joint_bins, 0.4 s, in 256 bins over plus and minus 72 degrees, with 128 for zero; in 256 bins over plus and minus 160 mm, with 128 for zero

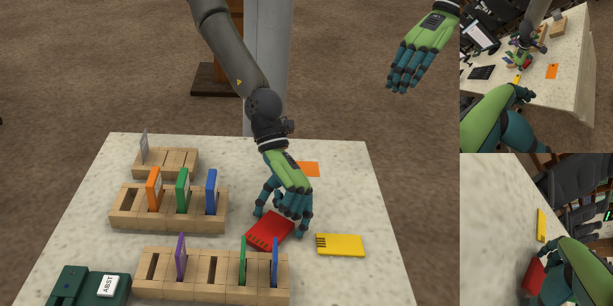R joints 57 -16 -94 20 44 -18 -9, 686 125 12, 48 -22 -85, 43 90 1, 53, tips 12 1 124, 14 93 125, 6 44 74, -10 40 66, -21 39 60. L joints -20 49 20 124 70 -76 -26, 366 358 185, -5 3 -100, -76 65 6, 96, tips 15 12 123, 21 -106 124, 4 -106 125, -13 -107 122, -28 -104 102. Camera 1225 152 581, -78 -18 -60, -21 98 -1

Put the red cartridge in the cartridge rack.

129 130 128 132 125 126 132 111 127 130 128 128 124 128 128 128 128 128 128 128 128 128 128 128 128 128 128 128 128 128 255 128 128 128 128 128 128 128 128 128 128 128 128 128 128 128
